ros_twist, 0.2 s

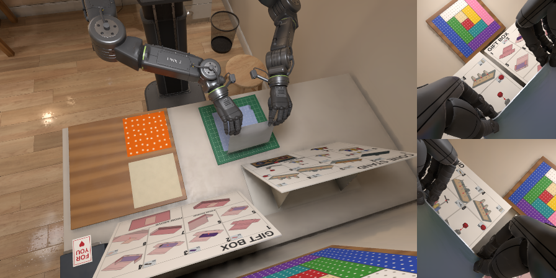R 660 117 1007, 51 14 -85, 82 22 53, 0, tips 13 32 105, 17 42 106, 3 42 106, -10 39 102, -23 40 92. L 659 242 1009, 51 -13 -85, -82 21 -53, 0, tips 13 -33 105, 19 -44 106, 2 -42 106, -11 -39 102, -24 -40 92. Base. Camera 924 -90 1633, -37 16 -91, 26 96 6

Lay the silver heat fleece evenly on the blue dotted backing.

right_twist: {linear: {x: -0.043, y: -0.001, z: -0.029}, angular: {x: 0.03, y: -0.04, z: 0.00}}
right_gripper: {position: 0.000}
right_thumb: {thumb_x: 0.000, thumb_y: 0.000, thumb_z: 0.000}
right_index: {index_x: 0.000, index_y: 0.000, index_z: 0.000}
right_middle: {middle_x: 0.000, middle_y: 0.000, middle_z: 0.000}
right_ring: {ring_x: 0.000, ring_y: 0.000, ring_z: 0.000}
right_little: {little_x: 0.000, little_y: 0.000, little_z: 0.000}
left_twist: {linear: {x: -0.040, y: 0.000, z: -0.025}, angular: {x: -0.01, y: -0.06, z: 0.00}}
left_gripper: {position: 0.000}
left_thumb: {thumb_x: 0.000, thumb_y: 0.000, thumb_z: 0.000}
left_index: {index_x: 0.000, index_y: 0.000, index_z: 0.000}
left_middle: {middle_x: 0.000, middle_y: 0.000, middle_z: 0.000}
left_ring: {ring_x: 0.000, ring_y: 0.000, ring_z: 0.000}
left_little: {little_x: 0.000, little_y: 0.000, little_z: 0.000}
cmd_vel: {linear: {x: 0.000, y: 0.000}, angular: {z: 0.00}}
